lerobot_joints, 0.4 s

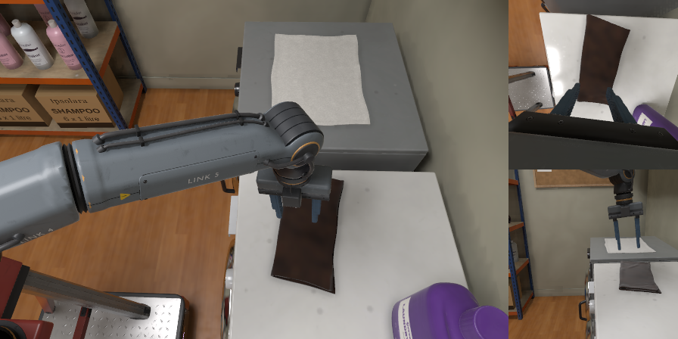R joints -27 29 77 -5 67 -52, 691 298 996, 13 -2 -99, 98 -15 13, 64. Torso joints 522. Camera 619 6 1659, -3 52 -86, 100 3 -2
{"j1.pos": -27.5, "j2.pos": 29.4, "j3.pos": 77.3, "j4.pos": -4.8, "j5.pos": 67.4, "j6.pos": -51.9, "grip.pos": 50, "t1.pos": 522.0}

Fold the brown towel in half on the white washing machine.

{"j1.pos": -28.9, "j2.pos": 29.1, "j3.pos": 76.9, "j4.pos": -4.6, "j5.pos": 68.3, "j6.pos": -50.7, "grip.pos": 50, "t1.pos": 522.0}
